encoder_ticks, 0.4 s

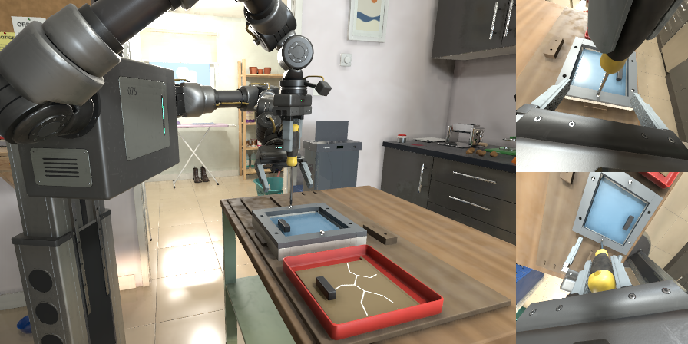R joints 132 -10 -115 88 -57 42 40, 467 60 1110, 0 0 -100, -46 -89 0, 32. L joints 93 46 -103 133 -29 -20 99, 460 73 1007, 32 -72 -62, -91 -40 0, 110. Torso joints 730. Base. Camera 474 -670 1216, -12 97 -23, 99 12 0
3546,1930,741,3054,1398,2525,2498,32,3111,2569,875,3567,1713,1823,3172,110,730,0,0,2048

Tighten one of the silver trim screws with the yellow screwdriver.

3610,1912,644,3087,1561,2558,1941,0,3110,2569,875,3566,1714,1823,3171,110,730,0,0,2048
